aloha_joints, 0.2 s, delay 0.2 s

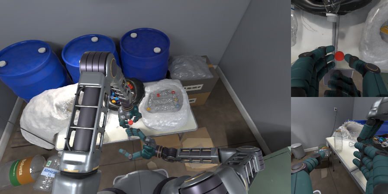R joints 76 100 26 112 52 25 -108, 452 70 103, 45 89 -12, 89 -45 0, 114, tips 0 -73 232, 37 69 234, 0 69 234, -37 69 234. L joints -21 70 -17 99 -12 16 121, 628 24 78, 1 0 -100, 7 -100 0, 38, tips 0 34 231, 37 -30 233, 0 -33 234, -37 -30 234. Torso joints 230. Camera 49 -14 1222, 57 -9 -81, -15 -99 0
[-0.369, 1.228, -0.297, 1.735, -0.211, 0.276, 2.104, 0.19, 0.000, 0.034, 0.231, 0.037, -0.030, 0.233, 0.000, -0.033, 0.234, -0.037, -0.030, 0.234, 1.329, 1.752, 0.449, 1.949, 0.910, 0.436, -1.886, 0.57, 0.000, -0.073, 0.232, 0.037, 0.069, 0.234, 0.000, 0.069, 0.234, -0.037, 0.069, 0.234, 0.230]

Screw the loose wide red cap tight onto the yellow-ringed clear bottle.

[-0.425, 1.052, -0.353, 1.865, -0.099, 0.337, 2.267, 0.11, 0.000, 0.027, 0.229, 0.037, -0.028, 0.233, 0.000, -0.026, 0.233, -0.037, -0.027, 0.233, 1.330, 1.753, 0.450, 1.949, 0.911, 0.433, -1.888, 0.56, 0.000, -0.072, 0.232, 0.037, 0.070, 0.234, 0.000, 0.070, 0.234, -0.037, 0.070, 0.234, 0.230]
